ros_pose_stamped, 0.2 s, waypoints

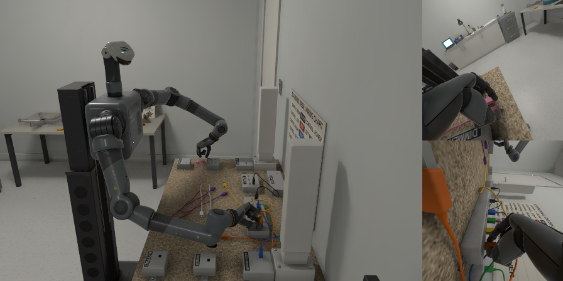R 653 -255 55, 86 6 -51, 11 95 28, 0, tips 15 36 122, 25 59 125, 6 45 63, -14 43 56. L 395 483 36, -1 12 -99, 99 12 0, 9, tips 17 -29 123, 25 -64 125, 6 -44 75, -13 -40 66. Base. Camera 496 -1399 808, -3 94 -34, 100 3 0
right_pose: {position: {x: 0.6526, y: -0.2552, z: 0.0553}, orientation: {x: 0.116, y: 0.862, z: 0.097, w: 0.484}}
right_gripper: {position: 0.0000}
right_thumb: {thumb_x: 0.0154, thumb_y: 0.0357, thumb_z: 0.1224}
right_index: {index_x: 0.0246, index_y: 0.0594, index_z: 0.1252}
right_middle: {middle_x: 0.0056, middle_y: 0.0448, middle_z: 0.0633}
right_ring: {ring_x: -0.0136, ring_y: 0.0430, ring_z: 0.0562}
left_pose: {position: {x: 0.3950, y: 0.4832, z: 0.0362}, orientation: {x: -0.662, y: -0.747, z: -0.042, w: 0.047}}
left_gripper: {position: 0.0089}
left_thumb: {thumb_x: 0.0166, thumb_y: -0.0287, thumb_z: 0.1234}
left_index: {index_x: 0.0251, index_y: -0.0644, index_z: 0.1250}
left_middle: {middle_x: 0.0056, middle_y: -0.0438, middle_z: 0.0748}
left_ring: {ring_x: -0.0131, ring_y: -0.0405, ring_z: 0.0663}
base: {forward: 0.0000, left: 0.0000, turn_left: 0.000}

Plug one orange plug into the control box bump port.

right_pose: {position: {x: 0.6542, y: -0.2591, z: 0.0467}, orientation: {x: 0.117, y: 0.864, z: 0.093, w: 0.480}}
right_thumb: {thumb_x: 0.0226, thumb_y: 0.0647, thumb_z: 0.1093}
right_index: {index_x: 0.0225, index_y: 0.0256, index_z: 0.1068}
right_middle: {middle_x: 0.0056, middle_y: 0.0448, middle_z: 0.0632}
right_ring: {ring_x: -0.0134, ring_y: 0.0424, ring_z: 0.0565}
left_pose: {position: {x: 0.3965, y: 0.4821, z: 0.0364}, orientation: {x: -0.662, y: -0.747, z: -0.042, w: 0.048}}
left_gripper: {position: 0.0091}
left_thumb: {thumb_x: 0.0167, thumb_y: -0.0288, thumb_z: 0.1234}
left_index: {index_x: 0.0257, index_y: -0.0648, index_z: 0.1243}
left_middle: {middle_x: 0.0056, middle_y: -0.0437, middle_z: 0.0743}
left_ring: {ring_x: -0.0132, ring_y: -0.0405, ring_z: 0.0664}
